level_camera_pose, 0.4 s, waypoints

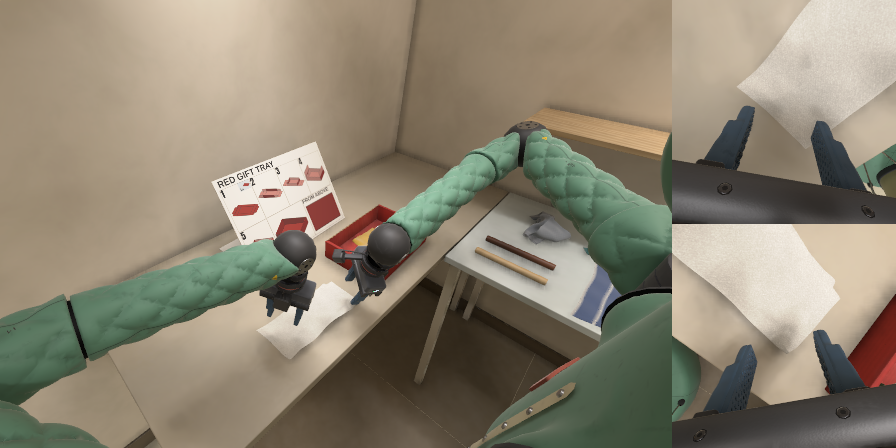R 63 617 584, -29 92 26, -21 -32 92, 54. L -102 619 500, -16 98 7, 96 17 -22, 54. Base. Camera 701, 2 58 82, 100 -3 0
R516654396471592526479468592054 L475655375484598507596517478054 B500500500

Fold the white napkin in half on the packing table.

R511656392469591528519477596054 L474656383491600500597509521057
